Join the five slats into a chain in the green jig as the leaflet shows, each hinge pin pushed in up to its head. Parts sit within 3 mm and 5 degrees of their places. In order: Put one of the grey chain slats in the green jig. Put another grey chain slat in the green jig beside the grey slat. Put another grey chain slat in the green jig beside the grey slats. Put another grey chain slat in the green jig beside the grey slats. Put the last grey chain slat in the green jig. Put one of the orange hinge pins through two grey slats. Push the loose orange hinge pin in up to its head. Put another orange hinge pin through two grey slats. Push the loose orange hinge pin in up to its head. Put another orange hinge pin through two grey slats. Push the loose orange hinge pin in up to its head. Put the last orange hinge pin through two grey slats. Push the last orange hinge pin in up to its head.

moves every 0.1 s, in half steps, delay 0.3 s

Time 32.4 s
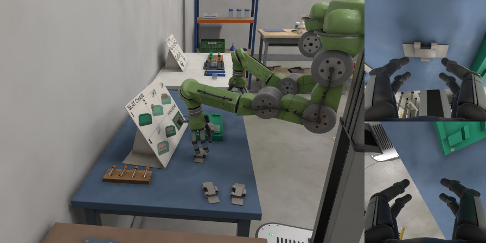C526 R570649621500600500412500547063t518460647i518540646m482540646r482460646e626610573 L520657515525597494525500597065t518540647i518459646m482460647r482540646e574596485

L502518499
L502506499
Li500501501
hold
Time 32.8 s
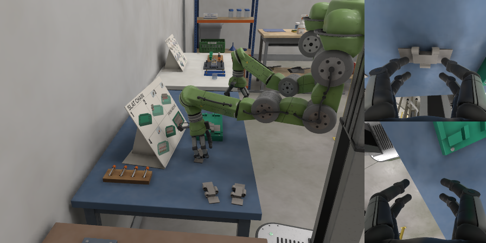C526 R570649621500600500412500547063t518460647i518540646m482540646r482460646e626610573 L520665515525597493526500597065t518540647i518459646m482460647r482540646e574601485

hold
Lt500497500i500503500m500503500r500497500
Lt500492500i500509500m500508500r500492500
Lt500489500i500512500m500511500r500489500
L503502497t500496500i500505500m500505500r500495500
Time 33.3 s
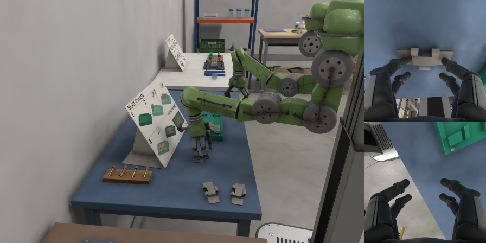C526 R570649621500600500412500547063t518460647i518540646m482540646r482460646e626610573 L520665515524597493526500597065t518540647i518459647m482460647r482540646e574601485

Lt500489497i500515497m500515497r500485497
Lt500484495i500524493m500522493r500478493
L504500498t500482495i500525493m500523493r500477493
L504486498t500481495i500527493m500516495r500484495
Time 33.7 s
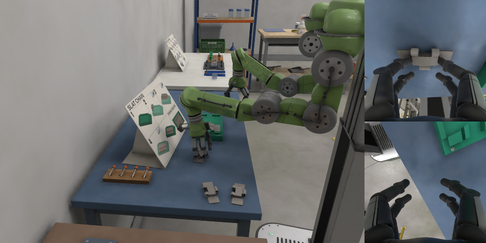C526 R570649621500600500412500547063t518460647i518540646m482540646r482460646e626610573 L520665515524597493526500597050t518532647i518466647m482469647r482531646e574601485

L502466499500498500500t500484496i500523495m500504500r500496500
L501438508500494500500t500488498i500517497m500494503r500506503
L505422522500484500500t500494499i500510499m500486505r500514505
L510436557500462500500t500496500i500507500m500485505r500515505
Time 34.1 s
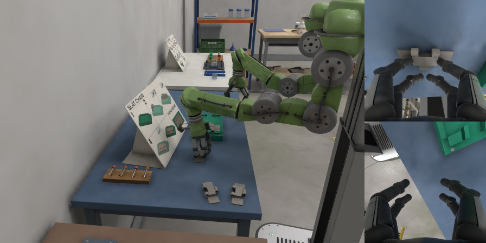C526 R570649621500600500412500547063t518460647i518540646m482540646r482460646e626610573 L521665515525597493526500597046t518530646i518468646m482489640r482511640e574601485

L515464589499438498500i500507499m500489503
L519486608499428498500
L519494614502424499500i500506499m500497500r500503500
L519498614503422501500m500499500
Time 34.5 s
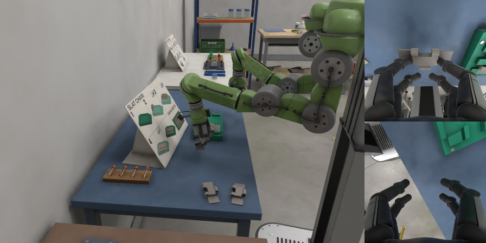C526 R570649621500600500412500547063t518460647i518540646m482540646r482460646e626610573 L521651521525597497511500599048t518531647i518467647m482481645r482519644e574595487

L521498613503422501500t500494499i500508499m500501500r500499500
L523498612503422501500t500493498i500510498m500503499r500497499e509526540
L523498612503422501500t500492498i500511498m500504499r500496499
L521498613503422501500
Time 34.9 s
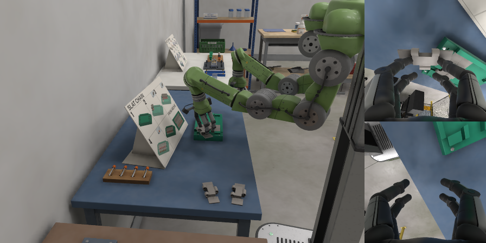C526 R570649621500600500412500547063t518460647i518540646m482540646r482460646e626610573 L525649546523597510456501590048t518531647i518467647m482475646r482525646e572603496

L519498609503424501500t500493499i500510498m500501500r500499500
L516498598503432503500t500494499m500499500r500501500
L515500579503444503500t500495499i500509498
L510508548503464501500i500508499m500497501r500503501
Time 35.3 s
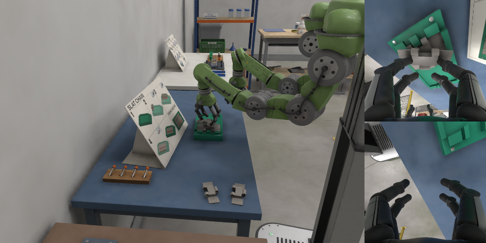C526 R570649621500600500412500547063t518460647i518540646m482540646r482460646e626610573 L529649571514597521414501551048t518531647i518467647m482479645r482521645e573607506

L505514522503484501500t500495499i500507499
L502512505503494501500i500509498m500499500r500501500
Lt500493499m500501500r500499500
L501500497i500510498
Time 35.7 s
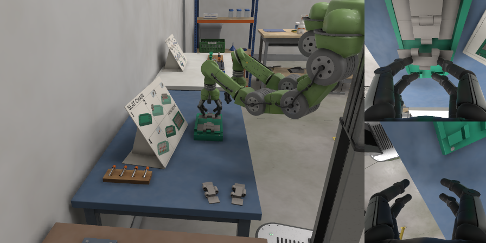C526 R570649621500600500412500547063t518460647i518540646m482540646r482460646e626610573 L531650588504597524401501515048t518531647i518467647m482478645r482522645e576607514

Lm500502499r500498499
Lm500501500r500499500
Lt500494499i500508499m500499500r500501500
Lt500495499i500507499m500498501r500502501
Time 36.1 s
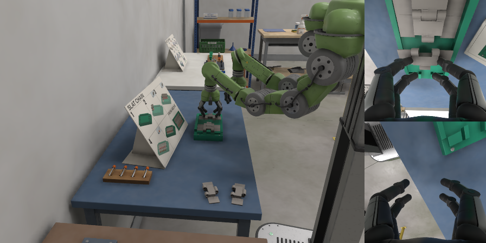C526 R570649621500600500412500547063t518460647i518540646m482540646r482460646e626610573 L532652590503597525401501510048t518531647i518467647m482477645r482523645e576608514

L498504496m500497501r500503501
L498510496t500496499i500506499
L498512496t500495499i500507499m500499500r500501500
L499512498
L499510498t500494498i500509498m500502499r500498499
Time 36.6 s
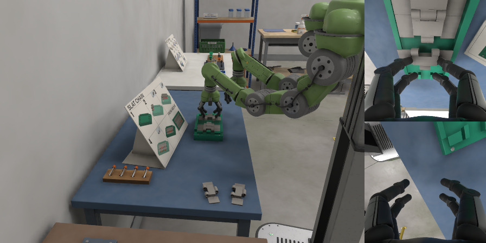C526 R570649621500600500412500547063t518460647i518540646m482540646r482460646e626610573 L531653590503597525401501510048t518531647i518467647m482476646r482524646e576608514

L498508496t500493498r500497499
L498506495i500510498m500503499
L498506495t500492498i500512497m500504499r500496499
L499504492t500491498i500513497m500504499r500496499
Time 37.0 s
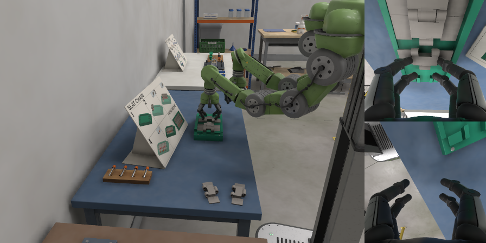C526 R570649621500600500412500547063t518460647i518540646m482540646r482460646e626610573 L531656590503597525401501510048t518531647i518467647m482476645r482524645e576609514

L500502489
L498500486t500492499m500501500r500499500
L497500484t500494499i500511498m500499501r500502501
L500500485t500495499i500510498m500497501r500503501
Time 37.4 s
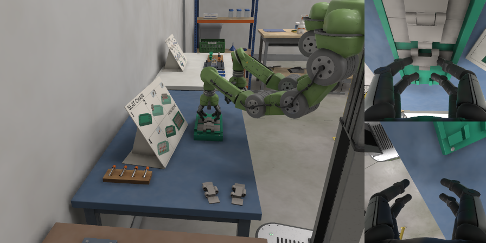C526 R570649621500600500412500547063t518460647i518540646m482540646r482460646e626610573 L530657589503597526401501510047t518530646i518467647m482480644r482520644e576610513

L501498487t500497499i500508499m500496501r500505501
L500500489t500497500i500507499m500495501r500505501
hold
L500500496t500494499i500510499m500501500r500499500
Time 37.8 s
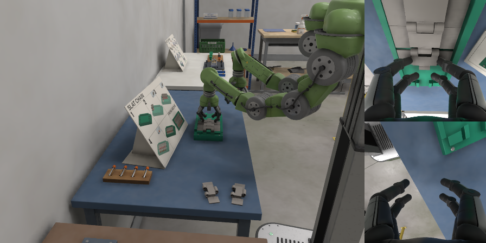C526 R570649621500600500412500547063t518460647i518540646m482540646r482460646e626610573 L530658586503597526401501510048t518530647i518467647m482479645r482521645e576611512

Li500511498m500503499r500497499
hold
Lt500495499i500510499m500501500r500499500
Lt500497499i500507499m500499500
Lt500499500i500503500m500499500
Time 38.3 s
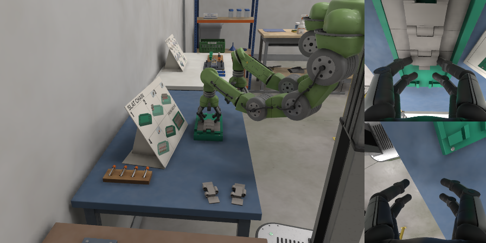C526 R570649621500600500412500547063t518460647i518540646m482540646r482460646e626610573 L530658586503597526401500510048t518530647i518466647m482476646r482524646e576611511

Lt500501500i500499500r500501500
Lt500501500m500499500r500502500
Lt500502500i500498500m500498500r500503500
Lt500503500i500498500m500497500r500503500
Lt500506500i500494500m500492500r500508500
Lt500511500i500489500m500486501r500514501
Lt500510500i500488500m500487501
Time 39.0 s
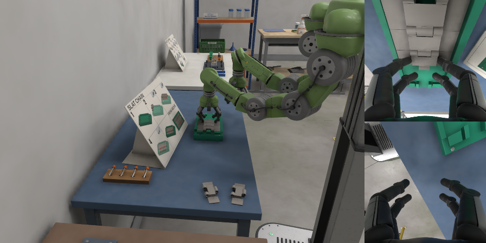C526 R570649621500600500412500547063t518460647i518540646m482540646r482460646e626610573 L530658585503597525401501510052t518532647i518464647m482476645r482525645e576611511

Lt500508499i500490500m500491501r500509501
R500498496 L502496499t500500499i500493500
R494498487502496499500 L501482497t500497500i500496500m500498500
R487498471502488499500 L502466490501498502500i500501500
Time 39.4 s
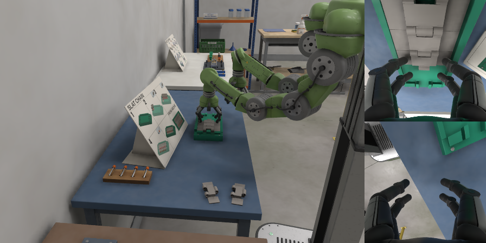C526 R570649621500600500412500547063t518460647i518540646m482540646r482460646e626610573 L530658585503597525401501510072t518543647i518455646m482463646r482537646e576611511

R474498446504478498500 L501456458498490501500i500506500m500499500
R463498425505470498500 L501454421497482499500t500499500i500508500
R455498406506464499500 L499466392496476500500i500508500
R450498395506460499500 L497480377496472500500
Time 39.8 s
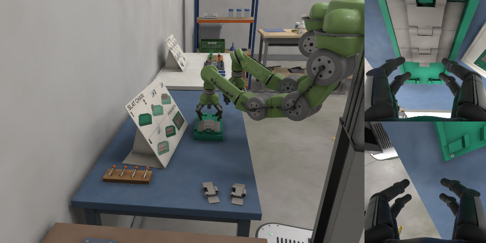C526 R568649617501600501409500541063t518460647i518540646m482540646r482460646e626610572 L530653584502597525400500509074t518541647i518451647m482461646r482539647e576611511

R450500391508458499500 L494486372495470498500
R452500390506458499500e489496479 L491488373492470497500e511504465
R457498390507458501500e489496479 L487488375492470497500e517508444
R459498391505458502500 L482488375493468499500
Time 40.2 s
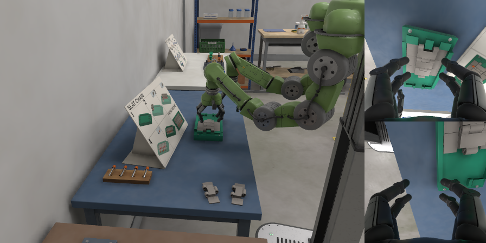C526 R557649597501600507401500514063t518460647i518540646m482540646r482460646e625611567 L529647560497597524401500490065t518540646i518459647m482460646r482540647e581616498

R465500389505458502500 L482488375493468499500
R466500388506458504500 L481488375492470497500
R468498385506456504500 L478488374494470496500
R469498385506456504500 L476488375494470496500
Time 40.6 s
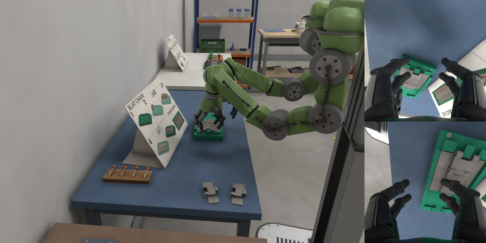C526 R548649573498599513402501483063t518460647i518540646m482540646r482460646e623610562 L526644533493598519406500467065t518540646i518460647m482460646r482540647e586618485

R472500386504458505500 L476488375492470497500
R475500387504458505500 L478488374492468497500
R476498386504458505500 L481488375494468496500
R476498386505458507500 L481486375494470496500
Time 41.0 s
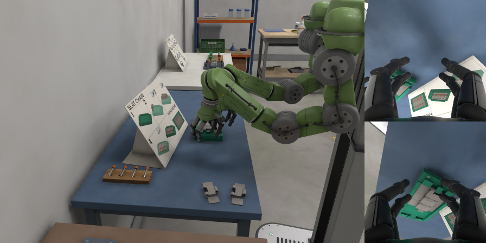C526 R541649551492598517411501455063t518460647i518540646m482540646r482460646e618611556 L521641510492599515414501449065t518540646i518460647m482460646r482540647e589616475

R476498386503456507500 L482486375494470496500
R479500387501456508500 L484486374494468496500
R479500387501458508500 L489486374494468496500
R479498387501458508500 L493486374494470496500
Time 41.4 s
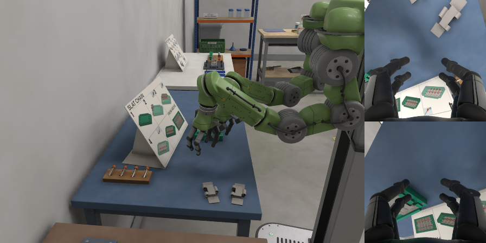C526 R535649523483597518432501427063t518460647i518540646m482540646r482460646e612611547 L516638479492599509430501429065t518540646i518460647m482460646r482540647e590611468

R477498388501456508500 L498486374494470496500
R477498388501456508500 L502486375497468497500
R476498390500458509500 L508486374497468497500
R476498390498458510500 L516484375496470495500
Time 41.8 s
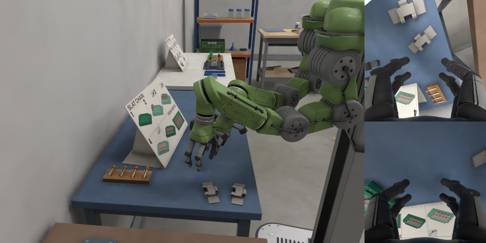C526 R530649498473595514458501409063t518460647i518540646m482540646r482460646e607610536 L513636452494600505448501414065t518540646i518460647m482460646r482540647e587606462

R474498389498456510500e489494474 L523484377496470495500e491458458
R473498392497456508500 L528484379496470495500
R474508406499462507500 L531486386496470495500
R480520424497470508500 L530488398496472495500
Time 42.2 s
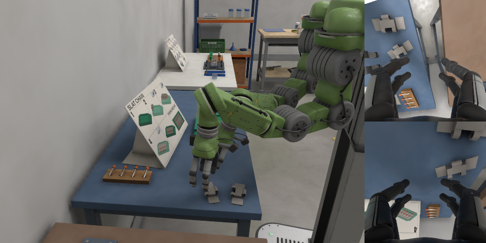C526 R525650476465594507485501401063t518460647i518540646m482540646r482460646e601607524 L514633428496600503467501406065t518540646i518460647m482460646r482540647e583601453

R488528457495482504500 L522490425497480497500
R494526487 L516492456497488499500
R499516503 L509494481
R502506505
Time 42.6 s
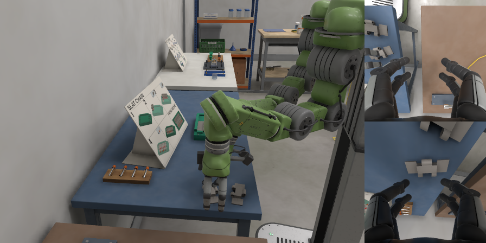C526 R519653453460592495515501401063t518460647i518540646m482540646r482460646e597602514 L521631400500600501490501401065t518540646i518460647m482460646r482540647e581594443

hold
L503498501500500500500
hold
R501498502
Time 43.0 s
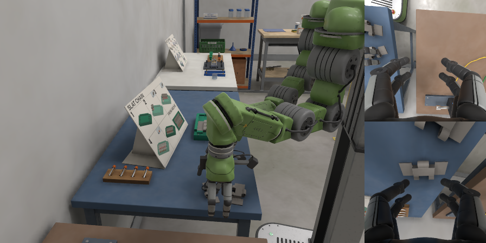C526 R519656453460592494516500401063t518460647i518540646m482540646r482460646e596603513 L522630396500600500493500400065t518540646i518460647m482460646r482540647e580593440

hold
hold
L504496505
R502496505 L505496507
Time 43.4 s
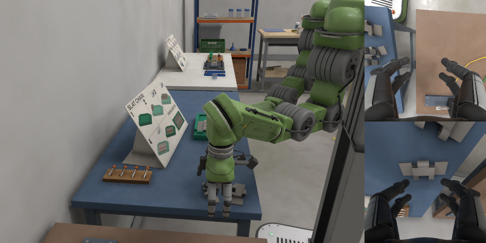C526 R518656452460592494516500401063t518460647i518540646m482540646r482460646e596603513 L522630396500600500493500400065t518540646i518460647m482460646r482540647e580593440

hold
R503498503
hold
hold
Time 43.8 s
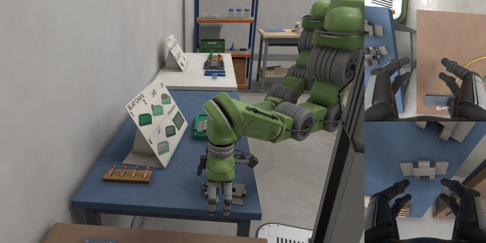C526 R518656453460592494516500401063t518460647i518540646m482540646r482460646e596603514 L522630396500600500493500400065t518540646i518460647m482460646r482540647e580593440

R503514503
R504532505
R505538507501500502500
R503532503
R504520500
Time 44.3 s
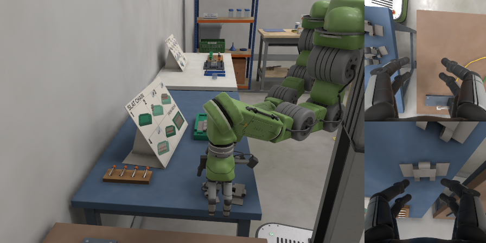C526 R518657453460591494516500401063t518460647i518540646m482540646r482460646e596604514 L522630397500600500493500400065t518540646i518460647m482460646r482540647e580593440

hold
R503502503
hold
hold
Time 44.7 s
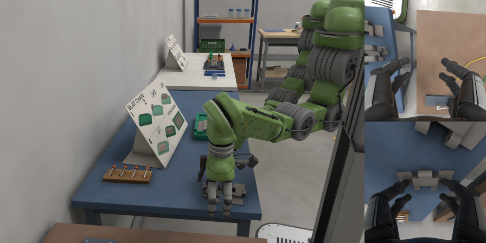C526 R519664453460591494516500401063t518460647i518539646m482540646r482460646e597606514 L522630397500600500493500400065t518540646i518460647m482460646r482540647e580593441

Rt500506500i500494500m500494500r500506500
Rt500511500i500489500m500489500r500511500
Rt500504500i500493500m500493500r500507500
Rt500511498i500483497m500484497r500516497
Rt500516495i500476493m500477493r500523493
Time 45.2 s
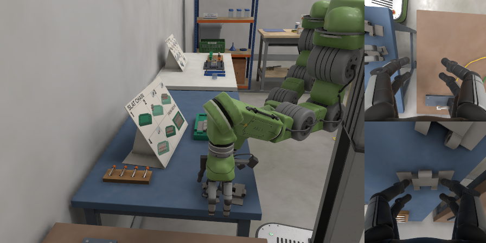C526 R519664453460591493516500401062t518462647i518539646m482539646r482461646e597606514 L522630397500600500493500400065t518540646i518460647m482460646r482540647e580593440

Rt500518495i500475493m500478493r500522493
R503492503t500520495i500473493m500484495r500516495
R503476503t500517496i500476495m500496500r500504500
R502448510500496500500t500513497i500481496m500505503r500495503
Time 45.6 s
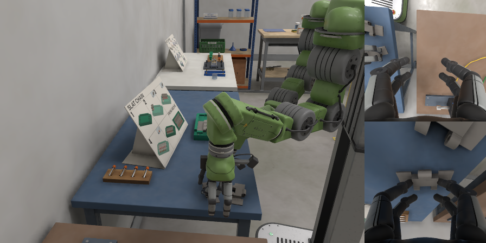C526 R519664453460591494516500401048t518468646i518532646m482526645r482474645e597606514 L522630397500600500493500400065t518540646i518460647m482460646r482540647e580593440

R505424526500492500500t500508499i500487498m500513505r500487505
R508430558500486500500t500505499i500491498m500514504r500486504
R509458596500476500500i500492499m500511503r500489503
R511482620500470500500t500505499i500493499
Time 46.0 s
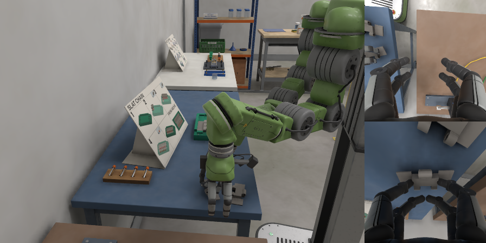C526 R519659454460591493517500401046t518470646i518532646m482509641r482491641e597606515 L522630396500600500493500400065t518540646i518460647m482460646r482540647e580593440

R511494626502468499500t500506499i500492499 L502496504
R511498626502466499500t500509498i500488497m500497499r500503499
R513500625502466499500t500510498i500486497m500495499r500505499
R513500625502466499500
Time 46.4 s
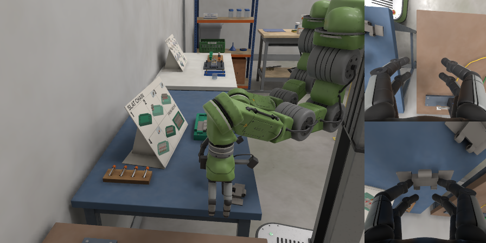C526 R520650469461591487530500405048t518468647i518532647m482523645r482478645e602612529 L522630396500600500493500400065t518540646i518460647m482460646r482540647e580593440

R511500626502466499500
R511500626502468499500t500508498i500488498m500501500r500499500
R511500626502468499500t500507499i500490499m500503501r500497501
R512500628502466499500t500505499i500492499m500505501r500495501
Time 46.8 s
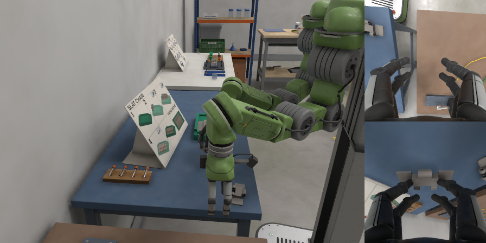C526 R523649495465591478553500415047t518469647i518532646m482521645r482479645e610618546 L522630397500600500493500400065t518540646i518460647m482460646r482540647e580593440

R511498626502466499500i500492499m500505501r500495501
R513498625502466499500i500493499
R513500625502466499500t500506499i500491498m500501500r500499500
R511500626500466500500t500508498i500487497m500496499r500504499
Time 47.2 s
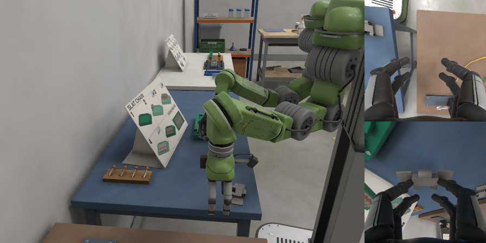C526 R525649525472591469575500434048t518469647i518532647m482522645r482478645e614619557 L522630397500600500493500400065t518540646i518460647m482460646r482540647e580593440

R511498626500466500500t500510498i500485497m500494498r500506498
R511498626502466499500
R511500626502466499500i500486497
R512498622502468499500t500508498i500488497m500500501r500500501
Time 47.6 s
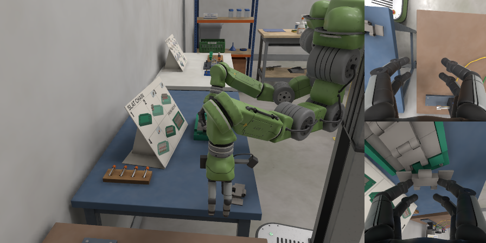C526 R528649552481591463589501455047t518469647i518532647m482524645r482476645e612616565 L522630397500600500493500400065t518540646i518460647m482460646r482540647e580593440

R512498613502470499500t500507499i500489498m500502501r500498501
R511502589502476499500i500490498m500503501r500496501
R508510553502486499500t500506499i500491499m500504501r500496501e484472524 Le498502501
R504512524t500505499i500493499m500504501r500496501
